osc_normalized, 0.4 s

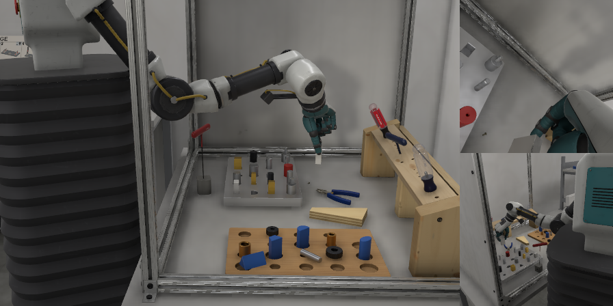R 579 -225 891, 19 -12 -97, 55 83 0, 12, tips 15 28 124, 15 65 125, 7 45 62, -10 43 56, -22 42 51. Base. Camera -86 -1372 1315, 33 89 -32, 94 -35 -1

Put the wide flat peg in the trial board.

[0.010, -0.008, -0.008, 0.004, 0.004, 0.000, 1.00, 0.000, 0.000, 0.000, 0.000, 0.000, 0.000, 0.000, 0.000, 0.000, 0.000, 0.000, 0.000, 0.000, 0.000, 0.000, -0.163, 0.117, 0.090]
